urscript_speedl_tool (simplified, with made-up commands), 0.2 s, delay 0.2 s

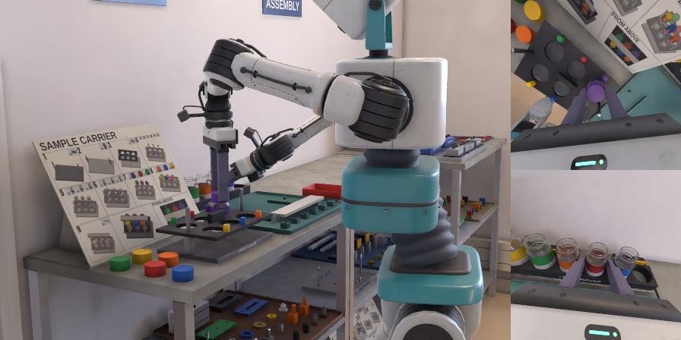R -124 391 1977, -75 50 44, 51 0 86, 51. L -92 338 1609, 0 100 0, -32 0 95, 42. Base. Camera 446, 0 17 99, 100 2 0

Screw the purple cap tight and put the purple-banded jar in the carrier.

right: speedl(in_tool([0.000, 0.002, 0.001, 0.00, 0.00, 0.00]), a=5)
right: rq_move(229)
left: speedl(in_tool([0.000, 0.000, 0.000, 0.00, 0.00, 0.00]), a=5)
left: rq_move(141)
set_base([0.000, 0.000, 0.00])
